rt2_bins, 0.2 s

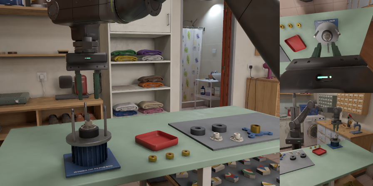R 506 507 208, 0 0 -100, -35 94 0, 35. Camera -165 350 318, 99 1 -16, 1 -100 -1

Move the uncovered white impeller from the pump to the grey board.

0 127 129 112 128 128 128 182
